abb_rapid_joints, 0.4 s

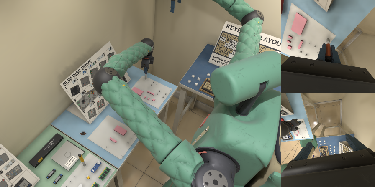R joints -27 88 54 105 95 -117 15, 543 -718 1226, 0 0 -100, 0 -100 0, 110. L joints 98 -20 -111 75 -76 69 -74, 607 -450 883, 0 0 -100, 27 -96 0, 15. Torso joints 662. Camera 174 535 1978, 27 -57 -78, -90 -44 0
T_ROB_R: MoveAbsJ [-26.6,88.1,54.2,104.6,95.1,-116.8,14.5], vmax, fine, tool0;
T_ROB_R: g_MoveTo 110.0;
T_ROB_L: MoveAbsJ [97.9,-19.6,-111.2,74.7,-76.3,69.0,-74.1], vmax, fine, tool0;
T_ROB_L: g_MoveTo 15.4;
Set_torso [662.1];

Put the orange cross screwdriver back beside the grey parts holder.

T_ROB_L: MoveAbsJ [97.8,-19.6,-111.2,74.6,-76.3,69.0,-74.2], vmax, fine, tool0;
T_ROB_L: g_MoveTo 50.4;
